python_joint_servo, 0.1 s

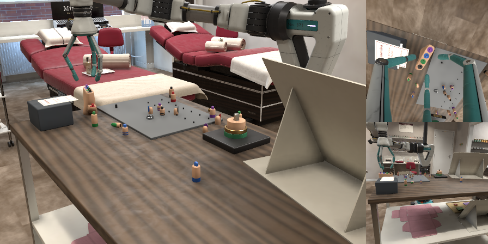R joints 106 59 -87 59 -92 103 16, 617 -491 993, -1 0 -100, -96 29 1, 70, tips 0 -41 199, 36 20 199, -36 21 199. Torso joints 278. Base. Camera 1196 757 1285, -59 -74 -33, -78 63 -2
arm.servo_j([1.857, 1.037, -1.522, 1.033, -1.601, 1.803, 0.286])
arm.gripper.move(0.070)
arm.move_thumb(0.000, -0.041, 0.199)
arm.move_index(0.036, 0.020, 0.199)
arm.move_middle(-0.036, 0.021, 0.199)
torso.move(0.278)
base.move(0.000, 0.000, 0.000)

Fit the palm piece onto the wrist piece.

arm.servo_j([1.832, 1.049, -1.523, 1.053, -1.600, 1.775, 0.295])
arm.gripper.move(0.071)
arm.move_thumb(0.000, -0.042, 0.199)
arm.move_index(0.036, 0.021, 0.199)
